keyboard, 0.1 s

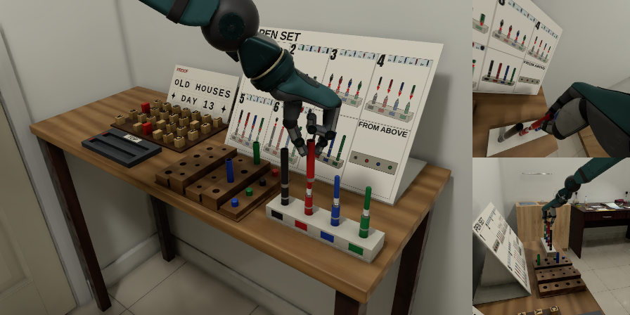R 100 300 559, 1 100 1, 100 -1 8, 1, tips 16 35 124, 16 57 125, 7 45 62. Camera 1257, -3 48 87, 100 7 0

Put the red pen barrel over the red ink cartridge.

> f3 x1
